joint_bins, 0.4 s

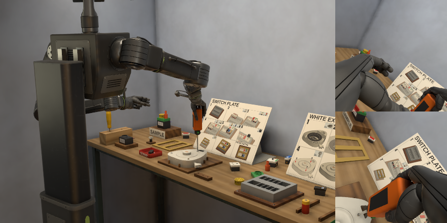R joints 71 16 -91 60 54 -44 40, 658 -39 224, -1 1 -100, 95 31 -1, 36, tips 0 18 103, 17 65 107, 7 68 105, -12 65 102, -23 66 92. L joints -3 36 -35 125 -40 -43 145, 482 118 311, 68 -69 -25, -72 -69 -7, 70, tips 12 2 104, 20 -81 105, 5 -81 105, -8 -34 55, -18 -33 50. Torso joints 940. Base. Camera -1007 -1252 669, 75 63 -20, 64 -77 -3

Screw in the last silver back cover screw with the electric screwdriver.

128 128 128 128 128 128 128 69 131 129 127 128 127 128 128 128 128 128 128 128 128 128 128 128 128 128 128 128 128 128 224 128 128 128 128 128 128 128 128 128 128 128 128 128 128 128 128 128 128 128
